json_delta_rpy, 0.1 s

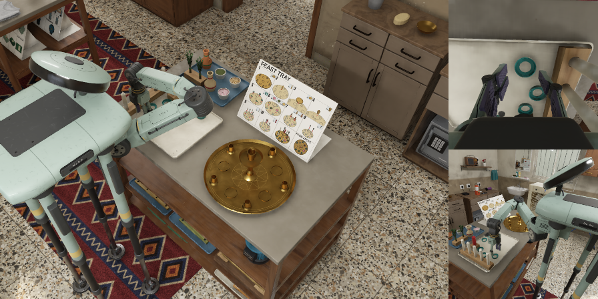R 483 178 865, 0 -1 -100, -2 100 -1, 60. Base. Camera -315 -1086 2377, 46 43 -78, 69 -73 1

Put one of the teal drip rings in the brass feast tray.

{"arm": {"position": {"x": -0.6, "y": 0.8, "z": -5.1}}}
